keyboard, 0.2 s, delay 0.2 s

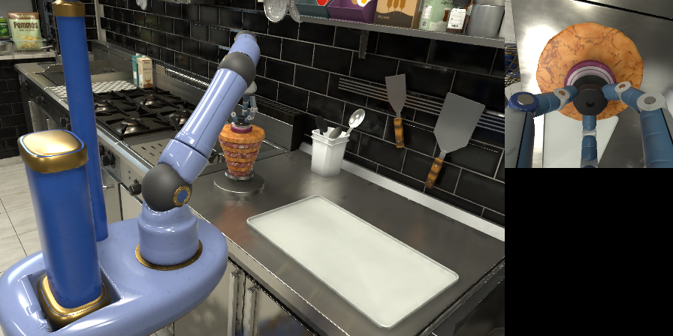R -13 411 1329, 0 100 0, 95 0 32, 31, tips 0 -23 145, 22 13 146, -18 11 145. Base. Camera 673, 2 41 91, 100 -6 0

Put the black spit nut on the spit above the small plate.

> a1 f1 w1 e22 x15
